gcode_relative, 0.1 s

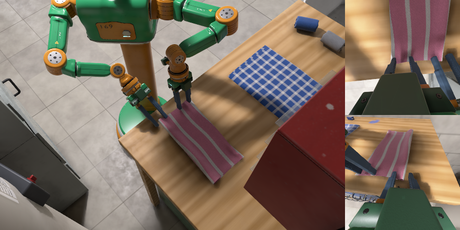R 393 167 915, 52 65 -55, 75 -66 -8, 34. L 320 251 916, 17 12 -98, 70 -71 4, 36. Camera 919 276 1906, -48 -6 -87, -6 100 -3

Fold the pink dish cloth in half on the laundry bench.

T2 G91 G1 X0.1 Y0.0 Z-1.6 A0.3 B0.3 C0.0 S36.0
